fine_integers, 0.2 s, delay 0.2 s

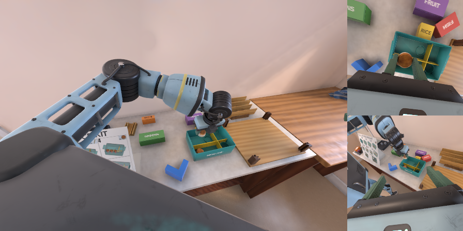R 391 -294 1245, 23 83 -50, 97 -26 1, 110. L 473 32 1011, 22 16 -96, 59 -81 0, 38. Base. Camera 94 30 1444, 68 26 -68, 36 -93 0
39092,-29448,124460,-18245,-14009,-10532,11000,47335,3162,101137,-28772,-9379,-3982,3765,0,0,0

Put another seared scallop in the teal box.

39103,-29469,124452,-18231,-13999,-10543,11000,47864,-4365,97766,-28977,-9004,-4127,3577,-6,-13,2
